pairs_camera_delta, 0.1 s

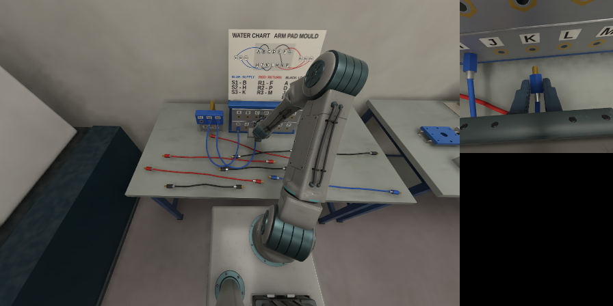R 151 -104 904, 1 0 100, 100 2 -1, 19. Base. Head 0 55. Camera 1538, 0 -57 -82

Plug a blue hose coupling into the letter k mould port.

position x=-1 y=-1 z=+1 rotation rx=+0.0 ry=-0.2 rz=-0.1 grip=-19 | base forward=+0 left=+0 turn_left=+0.0 | head pan=+0.0 tilt=-0.1
